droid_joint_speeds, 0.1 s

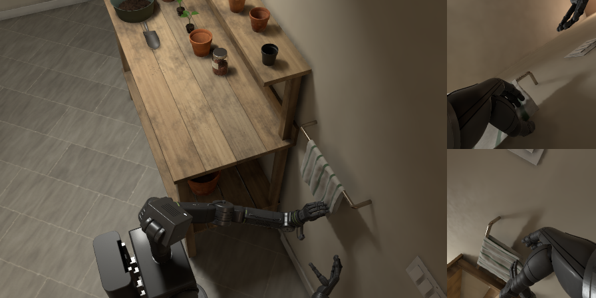R joints 38 55 -32 99 -30 20 -162, 588 -194 108, 9 96 26, 100 -9 0, 81, tips 13 -10 103, 18 89 104, 3 90 105, -11 90 102, -24 88 86. L joints 58 1 -56 34 42 64 -18, 725 6 48, 90 -29 32, 37 15 -91, 39, tips 13 -15 104, 17 -69 106, 3 -64 106, -10 -66 102, -23 -70 93. Torso joints 567. Camera 22 -661 1623, 22 56 -80, 93 -36 0

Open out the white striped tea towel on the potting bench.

[0.00, 0.00, 0.00, 0.00, 0.00, 0.00, 0.00, 0.00, 0.000, 0.000, 0.000, 0.000, 0.000, 0.000, 0.000, 0.000, 0.000, 0.000, 0.000, 0.000, 0.000, 0.000, 0.000, -0.05, 0.05, 0.03, 0.15, 0.05, -0.14, 0.00, 0.61, 0.000, 0.000, 0.000, 0.000, 0.018, 0.000, 0.000, 0.020, 0.000, 0.000, 0.015, 0.000, 0.000, 0.000, 0.000, 0.000]
